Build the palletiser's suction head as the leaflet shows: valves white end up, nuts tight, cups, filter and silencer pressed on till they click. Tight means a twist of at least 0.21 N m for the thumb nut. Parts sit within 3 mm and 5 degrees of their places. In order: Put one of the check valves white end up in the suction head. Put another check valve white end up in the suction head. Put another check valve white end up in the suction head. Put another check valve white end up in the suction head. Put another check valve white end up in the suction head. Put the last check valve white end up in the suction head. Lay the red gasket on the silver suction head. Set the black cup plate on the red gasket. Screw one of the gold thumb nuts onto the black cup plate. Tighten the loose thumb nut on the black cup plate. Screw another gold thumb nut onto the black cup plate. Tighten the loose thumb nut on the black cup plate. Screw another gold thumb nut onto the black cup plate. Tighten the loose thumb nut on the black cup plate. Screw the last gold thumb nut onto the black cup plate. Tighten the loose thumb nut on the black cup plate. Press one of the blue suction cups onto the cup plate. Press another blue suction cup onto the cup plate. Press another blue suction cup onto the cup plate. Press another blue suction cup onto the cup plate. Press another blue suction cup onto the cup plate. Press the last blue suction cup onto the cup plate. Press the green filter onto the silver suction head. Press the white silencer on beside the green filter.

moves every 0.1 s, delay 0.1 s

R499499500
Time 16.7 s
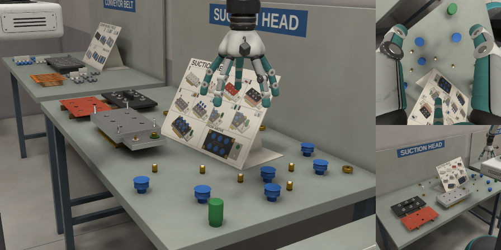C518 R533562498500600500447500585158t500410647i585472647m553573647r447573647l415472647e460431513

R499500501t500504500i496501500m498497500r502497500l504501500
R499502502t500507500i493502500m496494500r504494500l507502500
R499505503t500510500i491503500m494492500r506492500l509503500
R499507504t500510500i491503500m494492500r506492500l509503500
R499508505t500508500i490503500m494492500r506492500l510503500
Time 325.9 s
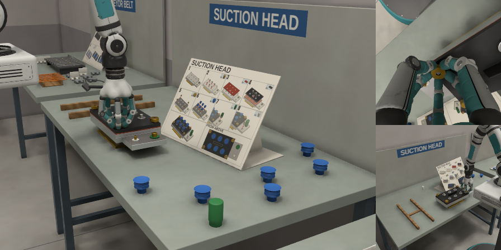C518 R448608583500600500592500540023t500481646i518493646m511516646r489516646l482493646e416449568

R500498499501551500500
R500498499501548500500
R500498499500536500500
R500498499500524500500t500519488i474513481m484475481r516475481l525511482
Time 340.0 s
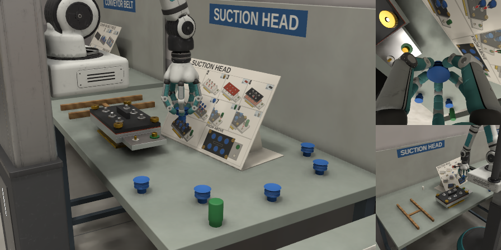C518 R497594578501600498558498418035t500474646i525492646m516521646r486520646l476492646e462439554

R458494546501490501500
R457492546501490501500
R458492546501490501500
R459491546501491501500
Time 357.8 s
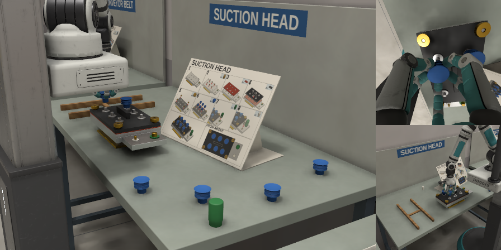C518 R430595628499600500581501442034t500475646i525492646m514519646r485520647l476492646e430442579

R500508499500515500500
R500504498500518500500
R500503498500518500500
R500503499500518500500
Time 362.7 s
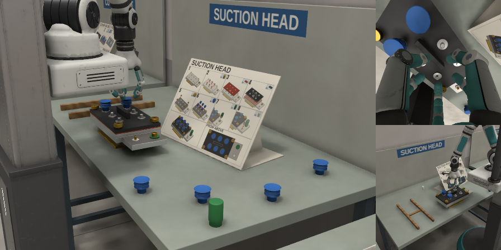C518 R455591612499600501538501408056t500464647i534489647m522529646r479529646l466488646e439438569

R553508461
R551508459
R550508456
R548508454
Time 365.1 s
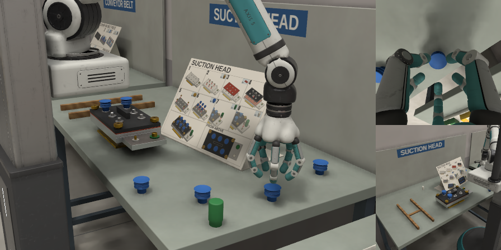C518 R556612496499600500538500408056t500464647i534489647m522529646r479529646l466489646e498468514

hold
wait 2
R498499501
hold
R498499501
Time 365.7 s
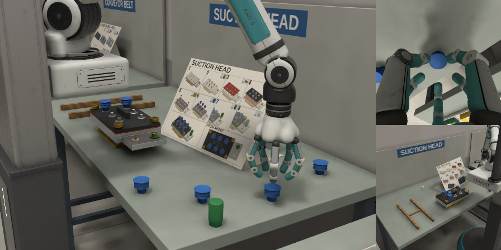C518 R556612496500600500538500408056t500464647i534489647m522529646r479529646l466488646e498467514

hold
hold
hold
R499506500
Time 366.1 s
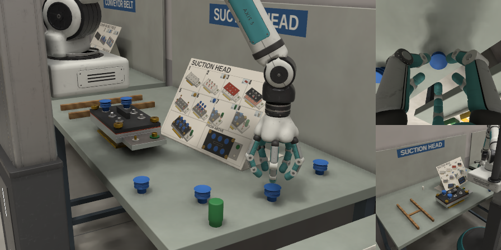C518 R556612497500600500538500408056t500464647i534489647m522529646r479529646l466488646e498467514

R499513500
R499518501
R499520501
R499518500
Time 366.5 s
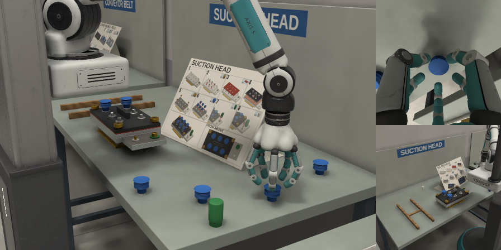C518 R556619497499600500538500408056t500464647i534489647m522529646r479529646l466488646e500471514

R499512500
R499505500
R499501500
hold
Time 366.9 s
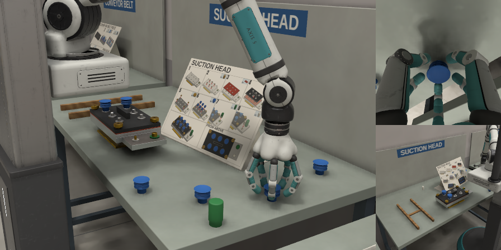C518 R556624497500600500538500408056t500464647i534489647m522529646r479529646l466488646e503475513

hold
Rt500503500i498501500m499499500r501499500l501501500
Rt500506500i495502500m497497500r503496500l504502500
R499499501501499500500
Rt500506500i495501500m497496500r503496500l504501500
R498499500500499499500t500506500i494501500m498496500r503496500l504501500
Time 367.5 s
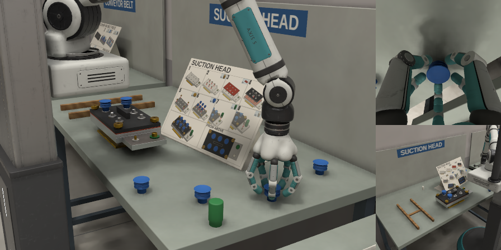C518 R556624497500600500539500408049t500469647i531490647m519527646r481526646l469490646e503475513

Rt500506500i495501500m498496500r503496500l504501500
R499498500500499500500t500506500i495502500m497496500r503496500l504501500
Rt500501499i494502499m497496500r501498500l504502500
R499497500500499500500i499501499m500501500r500500499l504502500
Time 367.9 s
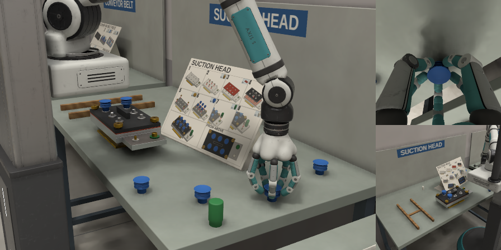C518 R556623497500600500540500408039t500475647i525491647m517523647r483523647l473491646e503475513

R498494500t500500499r500500499l505502500
R497486501500501500500t500505499i495502498m497496498r504496498l503501499
R495477506500503500500t500506498i492502497m495493497r505494497l504501497
R486468519500501500500i493502498m496494498r504494498
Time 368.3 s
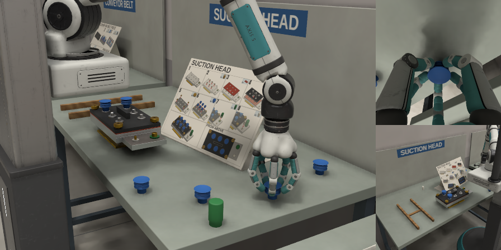C518 R556621497500600500540500408039t500475647i525492647m517524647r483523647l476492647e502473513

R475462533500498500500l504501498
R467465542500497500500
R463471547500498500500
R461477549500498501500i494502497m496494497r504495498l505502498
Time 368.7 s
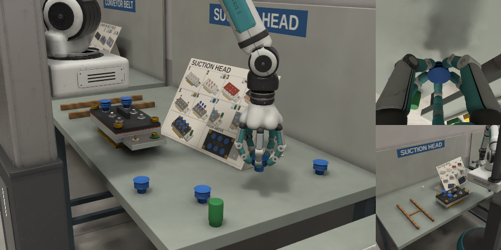C518 R547606510501600500541500409037t500476646i523493647m516523647r484522646l475492646e492458522

R460481550500497501500t500505498
R459485551501496500500i494502497
R458489551501496500500
R458493551501497501500
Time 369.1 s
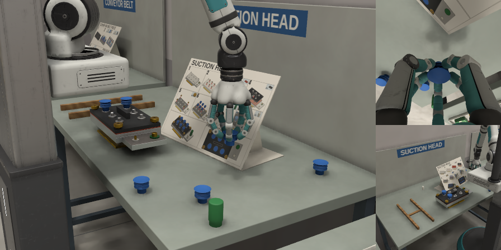C518 R530597533501600500545499411036t500477646i523493646m516523646r484521646l476492646e479446534

R458495551501496501500
R457496551501496501500
R457497551501496500500
R458496551501496500500
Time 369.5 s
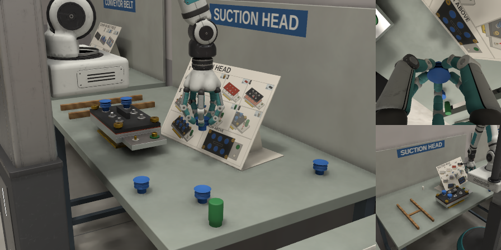C518 R511595556500600500550499414035t500477646i522493646m516523646r484521646l476492646e468440545

R458494551501496501500
R457492551501496501500
R457491551501496501500
R457490550501496501500
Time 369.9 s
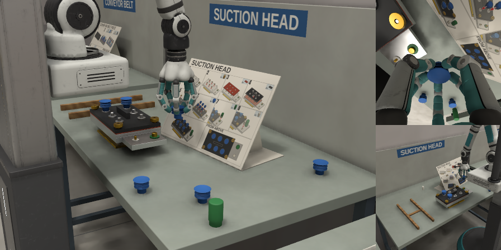C518 R493593579501600499556499417035t500477646i522493646m516522646r484521646l476492646e457437555

R457490550501497501500
R457489549501498501500
R457489549501498501500
R458492548501497501500
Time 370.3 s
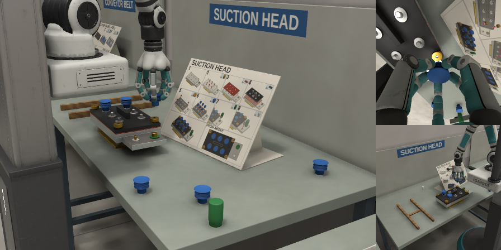C518 R474588601501600499560498420035t500477646i522493646m516522646r484521646l476492646e447436561

R461495544
R470501534i495501498m495495497
R481507521
R491506510
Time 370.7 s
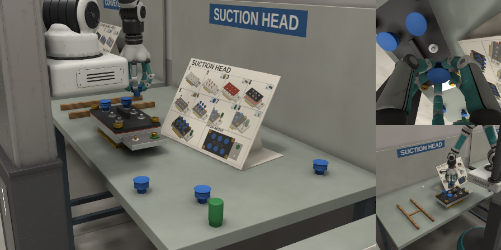C518 R458587620501600499562498421035t500477646i522493646m516523646r484521646l476492646e440438568

R498502503501500501500
hold
Ri496500499m497495499l504501499
Rt500503499m497496499r503496498l503501499
